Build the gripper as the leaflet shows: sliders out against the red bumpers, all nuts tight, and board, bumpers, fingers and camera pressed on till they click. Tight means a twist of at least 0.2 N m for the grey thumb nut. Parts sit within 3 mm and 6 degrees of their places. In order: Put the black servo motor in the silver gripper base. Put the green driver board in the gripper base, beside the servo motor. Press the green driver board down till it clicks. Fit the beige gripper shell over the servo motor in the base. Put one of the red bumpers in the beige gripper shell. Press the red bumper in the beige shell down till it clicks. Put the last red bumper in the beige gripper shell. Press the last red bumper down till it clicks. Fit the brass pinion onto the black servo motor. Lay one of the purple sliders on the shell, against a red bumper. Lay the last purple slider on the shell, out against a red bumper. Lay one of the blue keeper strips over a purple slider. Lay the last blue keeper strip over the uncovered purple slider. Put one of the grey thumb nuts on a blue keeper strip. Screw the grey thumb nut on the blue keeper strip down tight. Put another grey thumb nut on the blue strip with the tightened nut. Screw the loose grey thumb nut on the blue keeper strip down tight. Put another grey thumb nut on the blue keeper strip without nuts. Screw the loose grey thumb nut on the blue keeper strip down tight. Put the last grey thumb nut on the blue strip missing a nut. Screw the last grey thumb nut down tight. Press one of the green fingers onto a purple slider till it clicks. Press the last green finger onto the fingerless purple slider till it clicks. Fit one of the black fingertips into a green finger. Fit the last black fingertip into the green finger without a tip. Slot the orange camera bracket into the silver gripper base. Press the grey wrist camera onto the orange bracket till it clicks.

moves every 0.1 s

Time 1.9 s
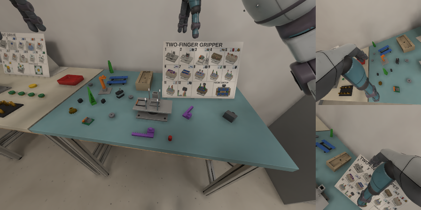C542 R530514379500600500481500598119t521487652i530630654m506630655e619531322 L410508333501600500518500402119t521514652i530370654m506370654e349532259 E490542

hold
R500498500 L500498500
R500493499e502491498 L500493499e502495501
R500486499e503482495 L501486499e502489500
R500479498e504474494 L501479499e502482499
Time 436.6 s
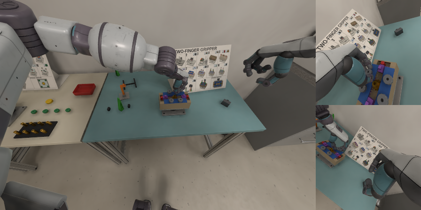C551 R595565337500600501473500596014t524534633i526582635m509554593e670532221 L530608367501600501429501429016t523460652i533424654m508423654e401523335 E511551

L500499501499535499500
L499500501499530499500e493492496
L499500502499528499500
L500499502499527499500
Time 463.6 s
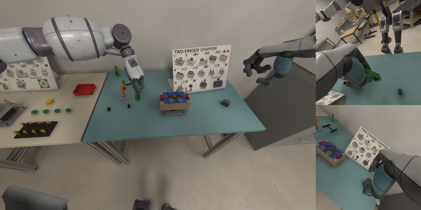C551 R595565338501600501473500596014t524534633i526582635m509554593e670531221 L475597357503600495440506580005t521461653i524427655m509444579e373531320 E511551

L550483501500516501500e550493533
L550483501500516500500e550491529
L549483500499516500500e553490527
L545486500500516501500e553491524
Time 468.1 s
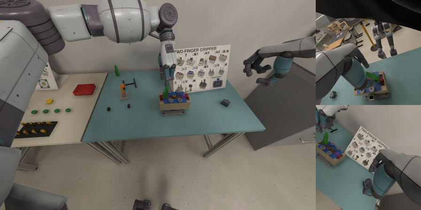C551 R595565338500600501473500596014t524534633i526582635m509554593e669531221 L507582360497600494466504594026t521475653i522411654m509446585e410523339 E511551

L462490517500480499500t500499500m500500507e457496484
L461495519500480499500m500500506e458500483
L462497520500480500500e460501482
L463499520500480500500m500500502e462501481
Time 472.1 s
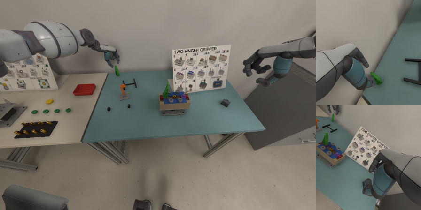C551 R595565338500600500473500596014t524534633i526582635m509554593e669531221 L411613449503600505447506415025t522473653i522410654m509446593e371533319 E511551

L501529499499503500500
L500524501
L500519501
L501513500e503505503
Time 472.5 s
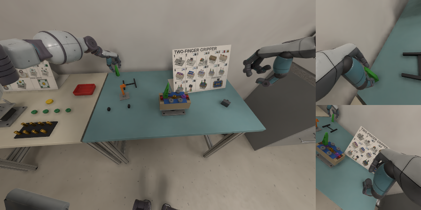C551 R595565338500600500473500596014t524534633i526582635m509554593e670531221 L411622449503600504446505416025t522473653i522410654m509446593e373539320 E511551

L501506500e501501500
Le500499499
hold
hold
hold
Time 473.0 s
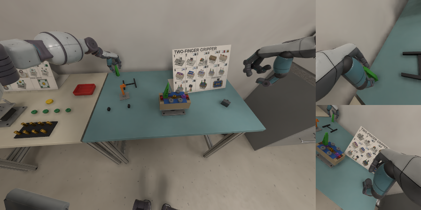C551 R595565338500600500473500596014t524534633i526582635m509554593e670531221 L411623449503600505446505416025t522473653i522410654m509446593e373539320 E511551

Lt500497500i500503500
Lt500496500i501504500
hold
Lt500497500i501504500
Lt500497500i500504500
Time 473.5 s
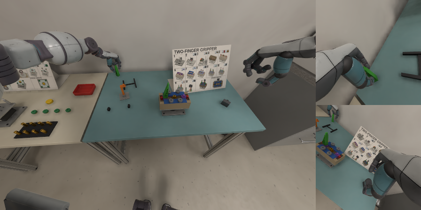C551 R595565338500600500473500596014t524534633i526582635m509554593e669531221 L411623449503600505446505416018t522469653i523415654m509446593e373539320 E511551

Lt500497500
Lt500497500i500504500
Lt499497500i500504500
Lt499497500
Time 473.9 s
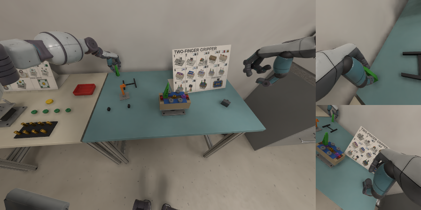C551 R595565337500600500473500596014t524534633i526582635m509554593e669531221 L411623449503600505446505416013t522466653i523419655m509446593e373539320 E511551

Lt499496500i500504500
Lt500496500i500504500
Lt500496500i500504500
Lt500496500i500504500
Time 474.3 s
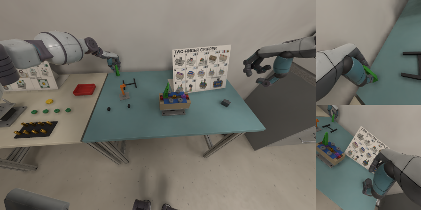C551 R595565337500600500473500596014t524534633i526582635m509554593e669531221 L411623449503600505446505416007t521462653i524423655m509446593e373539320 E511551

Lt500496500i500504500
L500499500t500497499i500503499
L500497500t501492497i501509497m500500497
L500494500t502486495i503514495m500501496
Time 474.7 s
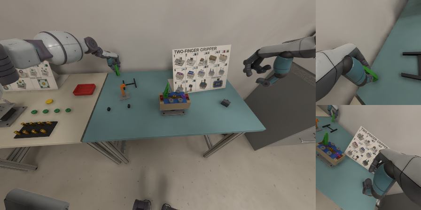C551 R595565337500600500473500596014t524534633i526582635m509554593e670531221 L411622449503600504446505416004t521460653i524425654m509446591e373539320 E511551

L500489500t502485495i503514495
L500484500i502514495m500500496
L500480500m500500496
L500483499t502486496m500500496
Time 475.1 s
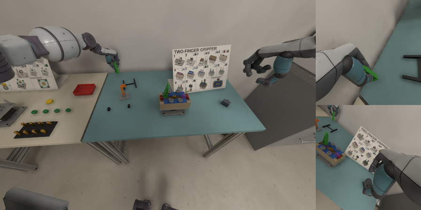C551 R595565338500600500473500596014t524534633i526582635m509554593e670531221 L411616449503600505446506416003t521459652i524426654m509446586e372536319 E511551

L500490500m500500496
hold
Lm500500496
hold
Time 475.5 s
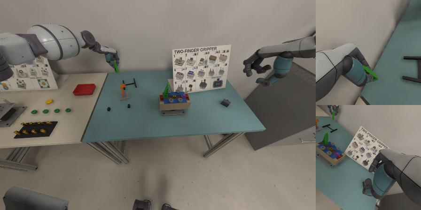C551 R595565337500600500473500596014t524534633i526582635m509554593e669531221 L411614449503600504446505416003t521459652i524426654m509446582e372535319 E511551

L502499498500501500500m500499497e499497498
L513495490500507500500e497496497
L524491482500513500500e495496496
L533489476500518500500m500499498e494498495
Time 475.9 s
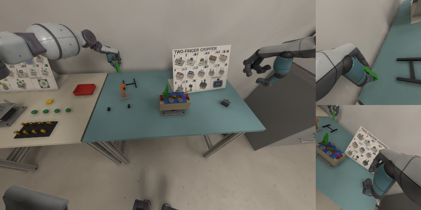C551 R595565338500600500473500596014t524534633i526582635m509554593e670531221 L417612445503600504436505423003t521459652i524426654m509445580e371534318 E511551

L535488474500520500500e495499496
L536488474500520499500e497498497
L537488474500520499500
L537488473499520500500
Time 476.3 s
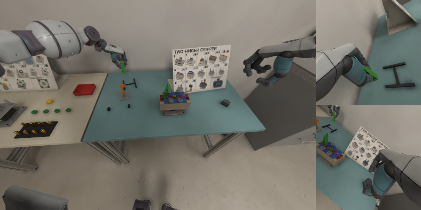C551 R595565338500600500473500596014t524534633i526582635m509554593e670531221 L432608434504600505418506444004t521459652i524426654m509444578e369533317 E511551

L537490472499521500500
L537488473499521500500e505499504
L537489473499521500500e507496505
L537488473499520500500e508497506
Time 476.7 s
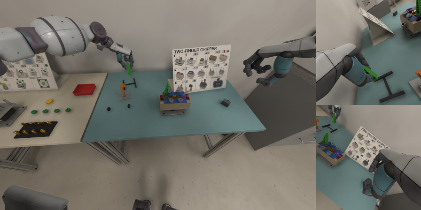C551 R595565337500600500473500596014t524534633i526582635m509554593e670531221 L447603423505600503405505469004t521459652i524426654m509444578e370533318 E511551

L537488474499520499500e511498509
L537490473499520499500e512499510
L537490473499521500500e513497509
L537490473499520500500
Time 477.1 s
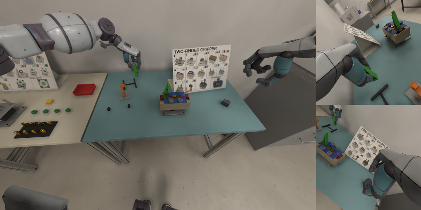C551 R595565337500600500473500596014t524534633i526582635m509554593e670531221 L462599413506600502400506497004t521459652i524426654m509444578e374532321 E511551

L538489474499520500500
L538490473499520500500
L538490473500521500500e519495512
L537490473500521500500e521494513
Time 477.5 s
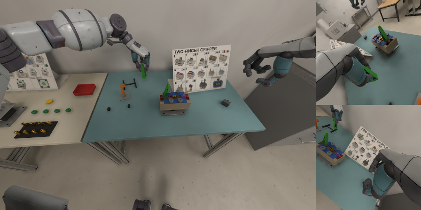C551 R595565338500600500473500596014t524534633i526582635m509554593e670531221 L477595402506600501403506525004t521459652i524426654m509444578e380531325 E511551

L537490474499520500500e523497514
L537491473499520500500e524498514
L537492474499520500500e526497514
L537491474500520500500e528495514
